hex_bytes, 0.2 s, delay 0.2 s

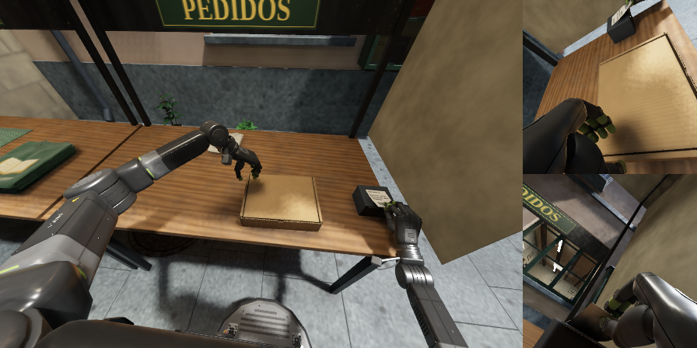R 457 538 356, 9 27 96, 4 -96 27, 0, tips 16 43 123, 21 53 125, 5 54 125, -12 50 121, -27 50 109. L -54 495 466, -7 100 -3, -95 -8 -31, 39, tips 15 -20 125, 21 -74 126, 4 -74 125, -12 -75 121, -27 -77 109. Base. Camera 1463, 0 72 70, 100 0 0

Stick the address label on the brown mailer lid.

80681F809800800800FFF80080080080080080080080080080080080080080080080080080080080080097C800800800800800800800800800800800800800800800800800800
